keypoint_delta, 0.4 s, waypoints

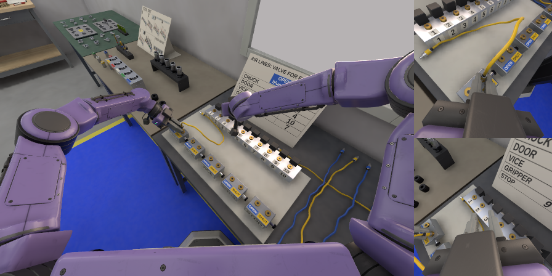R 92 472 507, -11 71 70, 99 0 16, 25. L -129 559 472, 69 70 -15, -21 0 -98, 11. Base. Camera 1488, 0 80 60, 100 0 0

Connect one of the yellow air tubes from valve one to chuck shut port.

R500500500 L500500499497500486503500515 B500500500
